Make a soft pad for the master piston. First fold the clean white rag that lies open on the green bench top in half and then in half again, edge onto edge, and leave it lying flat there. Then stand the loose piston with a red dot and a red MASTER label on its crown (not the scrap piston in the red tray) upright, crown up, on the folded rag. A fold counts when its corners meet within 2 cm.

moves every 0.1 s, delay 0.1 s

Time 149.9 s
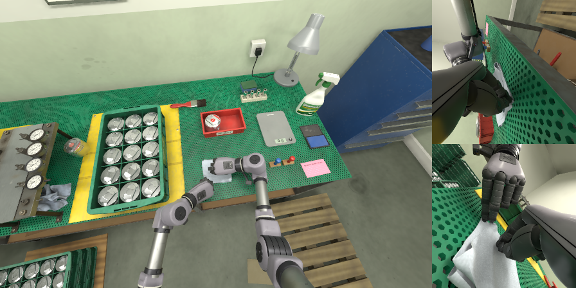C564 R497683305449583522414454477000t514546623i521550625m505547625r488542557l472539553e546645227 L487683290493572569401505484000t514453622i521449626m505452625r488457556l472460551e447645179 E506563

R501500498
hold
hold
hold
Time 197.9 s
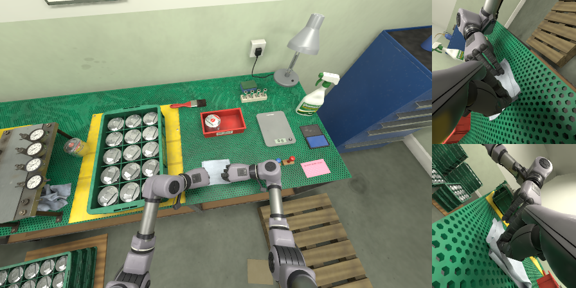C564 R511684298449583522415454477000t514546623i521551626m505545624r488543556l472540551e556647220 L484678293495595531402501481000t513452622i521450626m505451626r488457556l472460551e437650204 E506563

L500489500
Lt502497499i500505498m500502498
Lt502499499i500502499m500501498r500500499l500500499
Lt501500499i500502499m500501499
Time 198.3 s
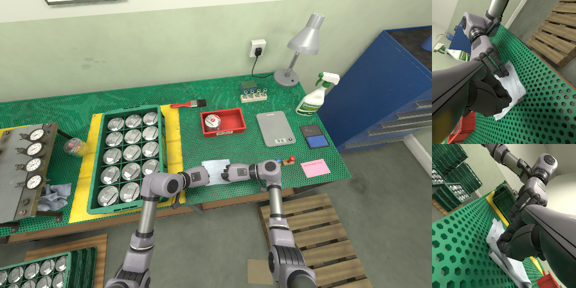C564 R511684298449583522415454477000t514546623i521551626m505545624r488543556l472540551e556647220 L484674293495595531402501481000t514453622i521448626m505450626r488457556l472460551e437650205 E506563

Lt501496498i500506498m500503498r500499498l500499498
Lt500499499i500504499m500502499r500499498
L503500500497499499500t500501499i500502499m500500499r500500499
L508502502493497497500t500510501i501491502m500492501r500502504l500502503
L514504505488495495500t500519502i501485501m500483502r500502507l501502505
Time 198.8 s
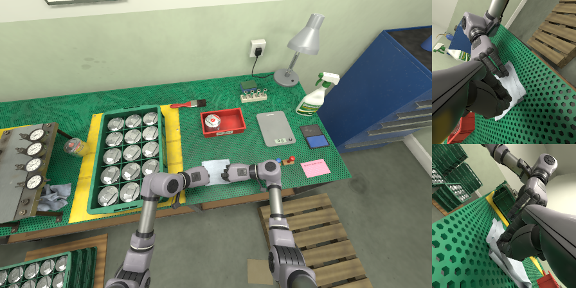C564 R511684298449583522415454477000t514546623i521551626m505545624r488543556l472540551e556647220 L484674293496595529402502481000t514454622i521447626m505449626r488456554l472459549e437650206 E506563

L518506506485494494500t500522502i502483501m500481502r500503510l501502507
L517507505486495494500t500515501i501489499m500488500r500502508
L513509502490496496500t500507500m500495498l500501505
L507507500495498498500t500501500i500499498m500500498l500501504
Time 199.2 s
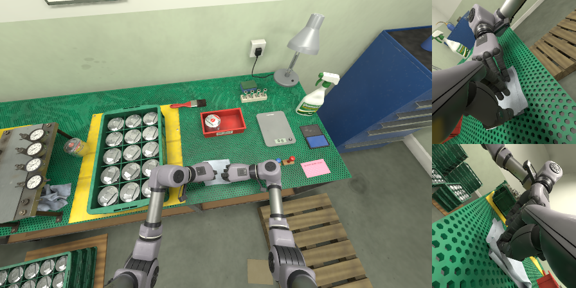C564 R511684298449583522414454477000t514546623i521551626m505545624r488543556l472540551e556647220 L491676294502599511404505473029t514475624i522431627m505431628r489460564l473461556e443650213 E506563

L503504500i500501499r500500501
hold
Lt501499501
L500500499
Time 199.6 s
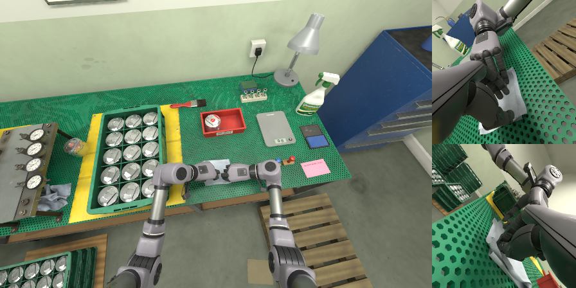C564 R511684298449583522415454477000t514546623i521551626m505545624r488543556l472540551e556647220 L493678294503600506404505471031t514476624i522431626m505431626r489460566l473462560e444650214 E506563

Li500501500m500501500
hold
hold
hold
L499503500499500496500
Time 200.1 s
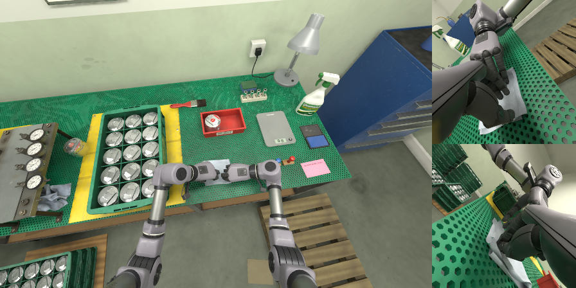C564 R511684298449583522415454477000t514546623i521551626m505545624r488543556l472540551e556647220 L493678294503600507404505471029t515475624i522432626m505432626r489460566l473462560e444650214 E506563

L498505500498500494500
L495507499498500495500
L496506499
L496507499
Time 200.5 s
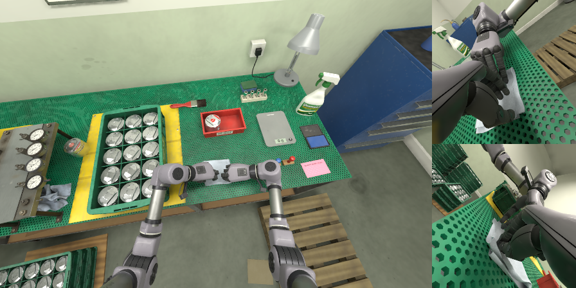C564 R511684298449583522415454477000t514546623i521551626m505545624r488543556l472540551e556647220 L492680294510599504405511471029t515475624i522432626m505432626r489460566l473462560e441650214 E506563

L496507499
L497507498
L498505498
L499504499
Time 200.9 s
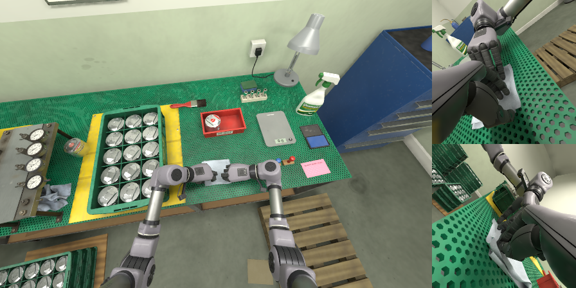C564 R511684298449583522415454477000t514546623i521551626m505545624r488543556l472540551e556647220 L490683294510599504405511471029t515475624i522432626m505432626r489460566l473462560e439650213 E506563

L499503500
L499503499
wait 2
L500503500498500502500
L501503500497500504500
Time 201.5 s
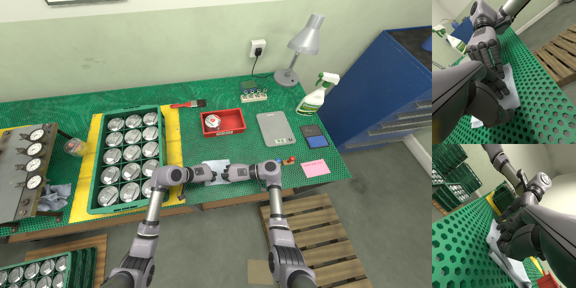C564 R511684298449583522415454477000t514546623i521551626m505545624r488543556l472540551e556647220 L490683294510599505405511471028t515474624i522432626m505432626r489460566l473462560e439650213 E506563

L501503500497500504500
hold
Li500500499
hold
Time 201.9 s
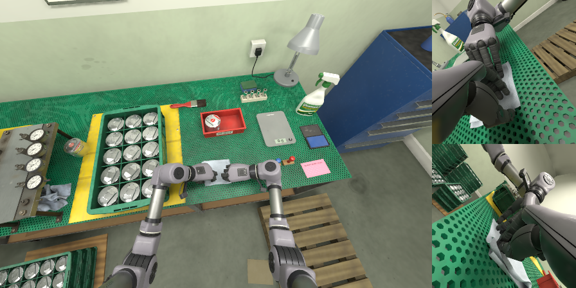C564 R511684298449583522415454477000t514546623i521551626m505545624r488543556l472540551e556647220 L490684294506600501405506471028t515474624i522432625m505432626r489460566l473462560e441650215 E506563

Lt500500501i500503500m500502500
L501502499t500496500m500506500
L502502500500500501500t500495500i500504500
L503502500500500502500t500494500i499506500m500506500
L503502500499500503500t500495500
